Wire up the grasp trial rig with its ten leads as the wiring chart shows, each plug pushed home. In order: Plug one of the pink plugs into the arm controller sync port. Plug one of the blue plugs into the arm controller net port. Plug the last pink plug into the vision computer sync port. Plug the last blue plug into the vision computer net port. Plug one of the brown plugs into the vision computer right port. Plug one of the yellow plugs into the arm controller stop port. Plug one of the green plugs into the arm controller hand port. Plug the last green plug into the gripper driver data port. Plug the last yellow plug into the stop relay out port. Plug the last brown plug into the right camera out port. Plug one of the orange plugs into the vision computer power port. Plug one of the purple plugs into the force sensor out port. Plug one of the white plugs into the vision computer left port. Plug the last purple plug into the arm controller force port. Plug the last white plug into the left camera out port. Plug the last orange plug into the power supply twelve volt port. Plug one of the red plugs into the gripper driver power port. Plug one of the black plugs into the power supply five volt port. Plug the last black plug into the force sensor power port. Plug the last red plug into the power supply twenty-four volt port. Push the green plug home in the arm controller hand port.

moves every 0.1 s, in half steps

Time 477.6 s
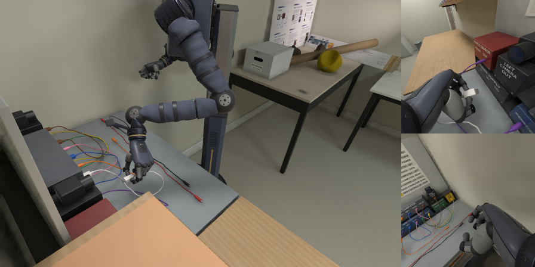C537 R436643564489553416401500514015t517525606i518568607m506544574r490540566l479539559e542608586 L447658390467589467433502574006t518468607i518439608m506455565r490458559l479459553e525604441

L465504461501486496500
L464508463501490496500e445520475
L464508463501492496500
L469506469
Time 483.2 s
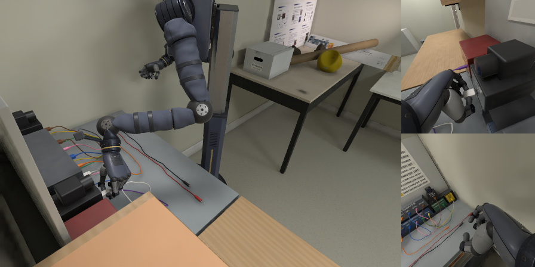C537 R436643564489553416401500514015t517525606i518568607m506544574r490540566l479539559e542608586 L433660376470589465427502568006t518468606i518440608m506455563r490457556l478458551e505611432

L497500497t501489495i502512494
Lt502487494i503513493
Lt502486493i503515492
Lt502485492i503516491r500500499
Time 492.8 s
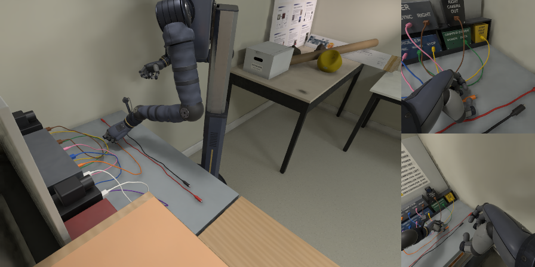C537 R436643564489553416401500514015t517525606i518568607m506544574r490540566l479539559e542608586 L401692493465586538573500568010t517471607i518435608m506457574r490460566l478461560e498621450

hold
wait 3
L501506498
L501510498
L500512500
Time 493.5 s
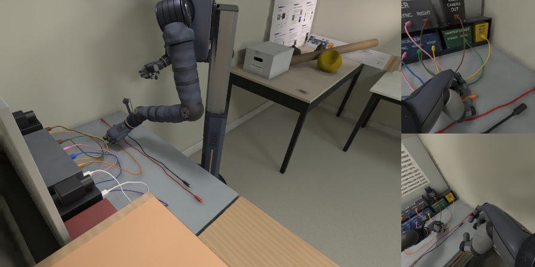C537 R436643564489553416401500514015t517525606i518568607m506544574r490540566l479539559e542608586 L401694493465586537573500568010t517471607i518435608m506457574r490460566l478461560e498621451

L498512499
L498510499501502502500
L500510500
L502512499
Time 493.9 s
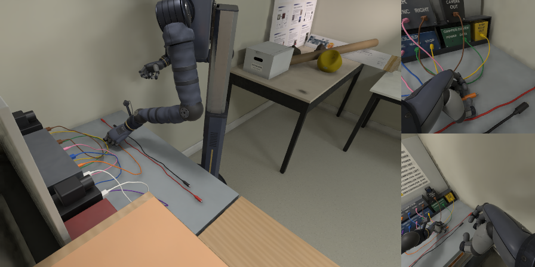C537 R436643564489553416401500514015t517525606i518568607m506544574r490540566l479539559e542608586 L401696493465585538574500567010t517471607i518435608m506457574r490460566l478461560e498621451

L502512499
L500510500
L500508500
L500506500
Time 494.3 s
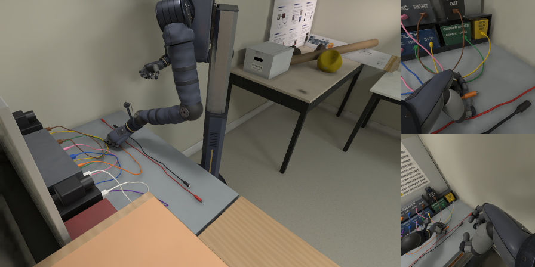C537 R436643564489553416401500514015t517525606i518568607m506544574r490540566l479539559e542608586 L401698492465585538574500567010t517471607i518435608m506457574r490460566l478461560e498621453

hold
L500502500
L500504500
hold
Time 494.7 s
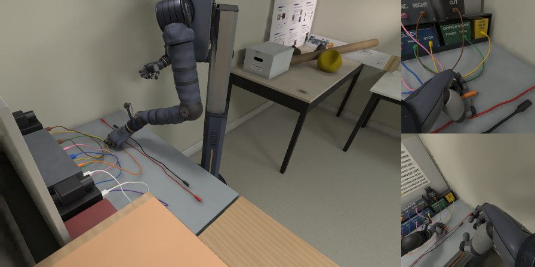C537 R436643564489553416401500514015t517525606i518568607m506544574r490540566l479539559e542608586 L401699493465585538574500567010t517471607i518435608m506457574r490460566l478461560e498622453

L500504500
L500504500
hold
L498504499
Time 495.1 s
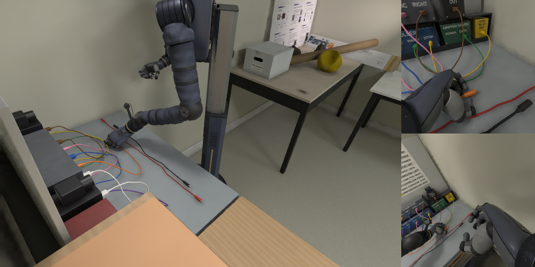C537 R436643564489553416401500514015t517525606i518568607m506544574r490540566l479539559e542608586 L401699493465585538574500567010t517471606i518435608m506457574r490460566l478461560e497622453

hold
L500500500
hold
hold
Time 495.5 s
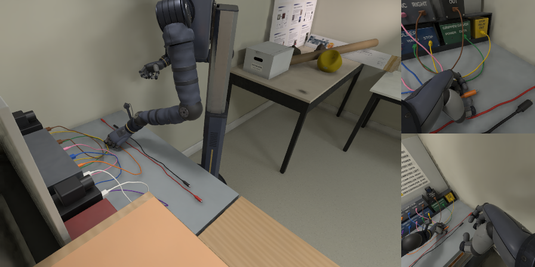C537 R436643564489553416401500514015t517525606i518568607m506544574r490540566l479539559e542608586 L401699493465585538574500567010t517471606i518435608m506457574r490460566l478461560e497622453

hold
Li500500499
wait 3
L501502498t500495500i500504501
hold
Li500505500
Li501505500
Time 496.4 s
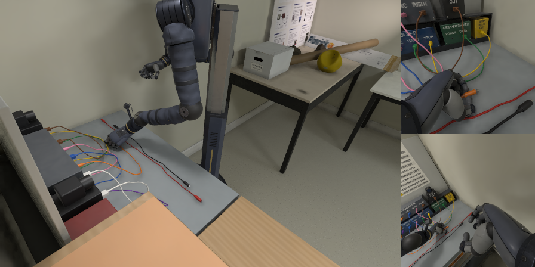C537 R436643564489553416401500514015t517525606i518568607m506544574r490540566l479539559e542608586 L401699492465585538574500567004t518467606i518439608m506457574r490460566l478461560e497622453

Li501505500
Lt500499500i501505500
Lt500501499i500501499l501500499
Lt500498499i500504498m500500498r500500498l501499498
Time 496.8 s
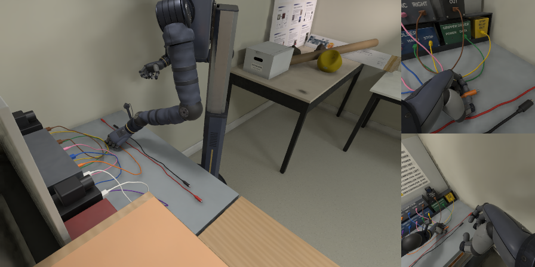C537 R436643564489553416401500514015t517525606i518568607m506544574r490540566l479539559e542608586 L401699492465585538574500567002t518466606i519443608m506457574r490460566l479461560e497622453

Lt500495498i501505497m500500497r500500497l501500497
Lt500497499i501504499m500500497r500500497
Lt500498499i501502499m500500497r500500497l500500497
L500498500i500502499m500500497r500500497
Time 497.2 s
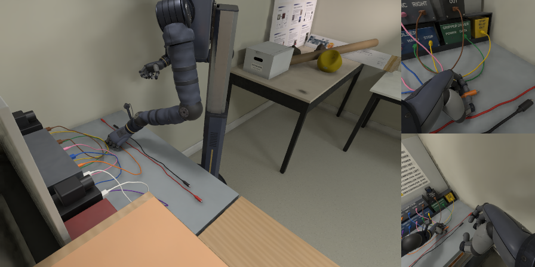C537 R436643564489553416401500514015t517525606i518568607m506544574r490540566l479539559e542608586 L401700492465585538574500567001t518466606i519443608m506456571r490460563l479461557e497622453

L500492500m500500497r500499498
L501484498l500499499
L503476497500498500500
L507468496
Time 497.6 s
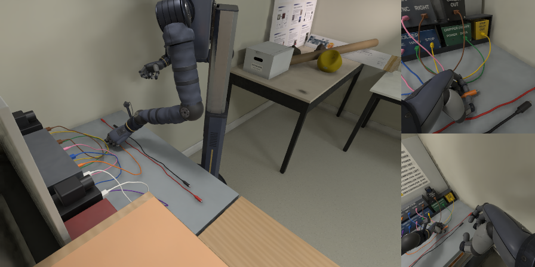C537 R436643564489553416401500514015t517525606i518568607m506544574r490540566l479539559e542608586 L402696492465585538574500568001t518466606i519443608m506456568r490459561l479460555e499621452

L515462490500494500500
L524460482498490499500
L529462477498490499500
L530466475500490500500e532484482
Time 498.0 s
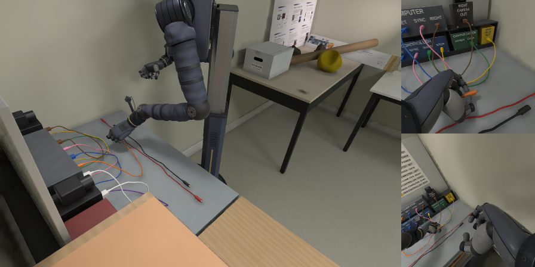C537 R436643564489553416401500513015t517525606i518568607m506544574r490540566l479539559e542608586 L406688488463586535569501572001t518466606i519443608m506456568r490459561l479460555e505618449

L530466473500488500500
L530466473500488500500
L532466474500488500500
L532464474501488498500
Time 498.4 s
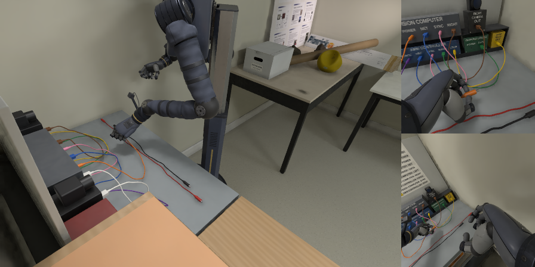C537 R436643564489553416401500513015t517525606i518568607m506544574r490540566l479539559e542608586 L413680482460586532563500578001t518466606i519443608m506456568r490459561l479460555e514614447

L532464474499488498500
L530464473498488499500e531478492
L530464475500486500500
L530468473500486500500
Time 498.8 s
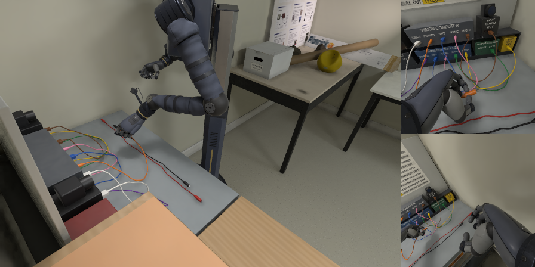C537 R436643564489553416401500513015t517525606i518568607m506544574r490540566l479539559e542608586 L420672476458586528555500584001t518466606i519443608m506456568r490459561l479460555e521609445

L531472469498486499500
L532476467498484499500
L533484463500482500500e530476498
L531488461500482500500
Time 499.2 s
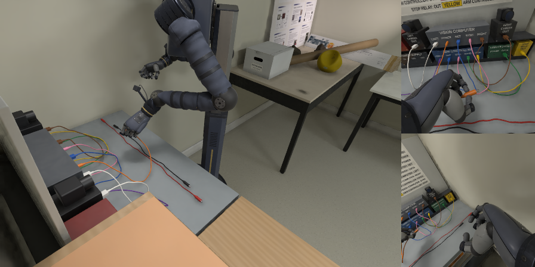C537 R436643564489553416401500513015t517525606i518568607m506544574r490540566l479539559e542608586 L427667469455587522544500590001t518466606i519443608m506456568r490459561l479460555e529604445

L532492459500482500500
L532494457500482500500
L533494455500480500500
L533492455500480500500e525476501
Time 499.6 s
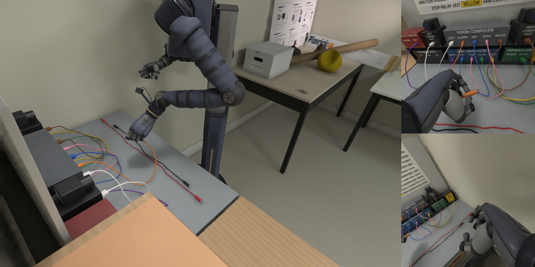C537 R436643564489553416401500513015t517525606i518568607m506544574r490540566l479539559e542608586 L434665459453587516531500595001t518466606i519443608m506456568r490459561l479460555e535598445

L532494457500482500500
L530494458500482500500
L530494460500480500500
L530494458498480499500
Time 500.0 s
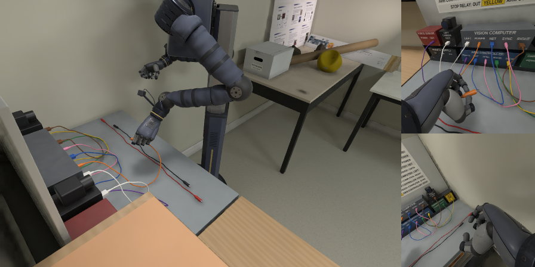C537 R436643564489553416401500513015t517525606i518568607m506544574r490540566l479539559e542608586 L441664450451587509518499598001t518466606i519443608m506456568r490459561l479460555e540593446

L530492458498482499500e518480503
L530492458500482500500
L530494458500480500500
L530494458500480500500e515482506
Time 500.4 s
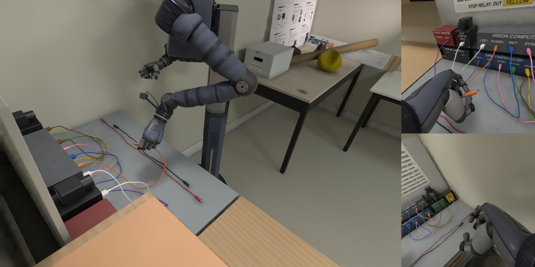C537 R436643564489553416401500514015t517525606i518568607m506544574r490540566l479539559e542608586 L448662440450587502503500600001t518466606i519443608m506456568r490459561l479460555e544589447

L530498458500480500500
L528502458501478502500
L528504458504476501500e507490504
L524506457504476501500
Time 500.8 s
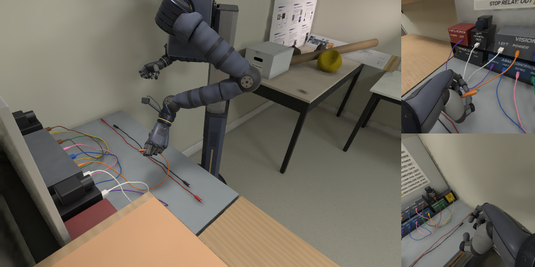C537 R436643564489553416401500513015t517525606i518568607m506544574r490540566l479539559e542608586 L454662431450586495487498599001t518466606i519443608m506456568r490459561l479460555e546586448

L523510454506476502500
L523514452506476502500
L523514454506476502500e499502498
L521512454506476502500
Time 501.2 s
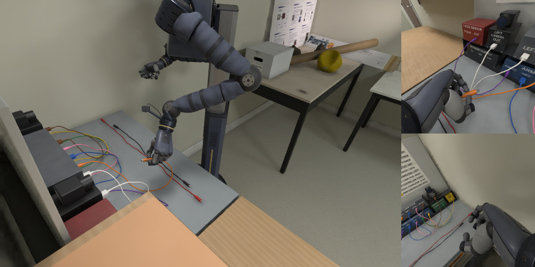C537 R436643564489553416401500514015t517525606i518568607m506544574r490540566l479539559e542608586 L459665420450586490469493595001t518466606i519443608m506457568r490459561l479460555e547586449

L519512453506476502500
L519516453506476502500
L519516453506476502500e491508494
L517514455506476502500
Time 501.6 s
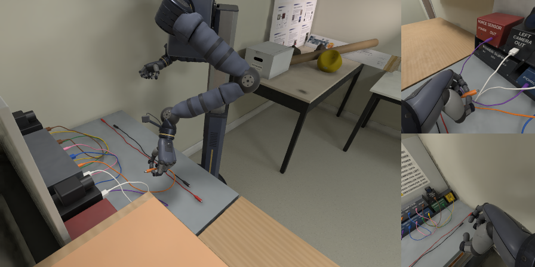C537 R436643564489553416401500513015t517525606i518568607m506544574r490540566l479539559e542608586 L464668410451586485453488587001t518466606i519443608m506456568r490459561l479460555e545587448

L508516455506478502500
L500520454506480502500
L490522454506484502500
L481522455506488502500e470536496
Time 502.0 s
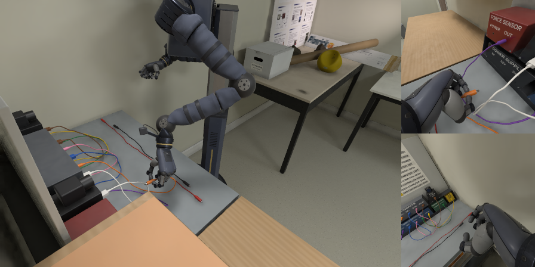C537 R436643564489553416401500514015t517525606i518568607m506544574r490540566l479539559e542608586 L464673400452586481440484579001t518466606i519443608m506457568r490459561l479460555e541592446

L476524458504490501500
L476524460504490501500e465540501
L474522458504490501500e462540504
L474522458506490502500
